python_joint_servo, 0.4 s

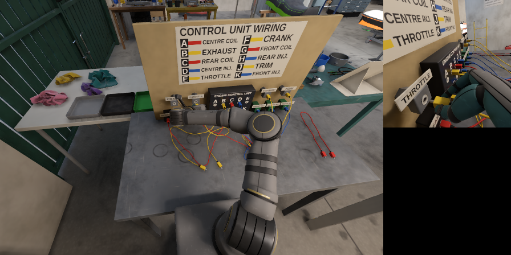R joints 33 65 74 101 53 -92 0, 616 33 171, 82 0 -57, 0 -100 -1, 4, tips 13 27 104, 14 50 105, 5 37 53. Torso joints 586. Base. Head -8 49. Camera 17 148 705, 65 -9 -75, -14 -99 0
arm.servo_j([0.580, 1.139, 1.288, 1.760, 0.917, -1.604, 0.004])
arm.gripper.move(0.004)
arm.move_thumb(0.013, 0.027, 0.104)
arm.move_index(0.014, 0.050, 0.105)
arm.move_middle(0.005, 0.037, 0.053)
torso.move(0.586)
base.move(0.000, 0.000, 0.000)
head.move(-0.141, 0.855)

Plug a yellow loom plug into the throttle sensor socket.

arm.servo_j([0.557, 1.145, 1.294, 1.699, 0.966, -1.610, -0.060])
arm.gripper.move(0.000)
arm.move_thumb(0.013, 0.038, 0.101)
arm.move_index(0.015, 0.038, 0.101)
arm.move_middle(0.005, 0.038, 0.053)
